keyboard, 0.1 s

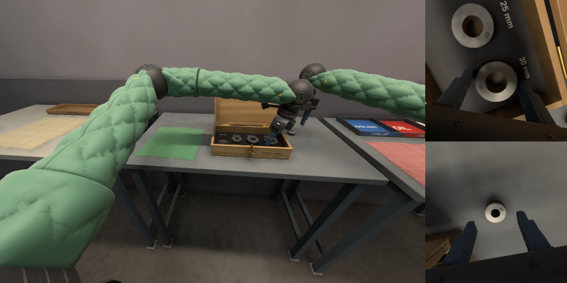R 395 313 614, 0 100 0, 100 0 -8, 59. L 255 343 515, -15 98 13, 64 0 77, 67. Head 16 34. Camera 382, 0 57 82, 100 0 0

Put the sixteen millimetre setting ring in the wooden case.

R> z10 L> r13
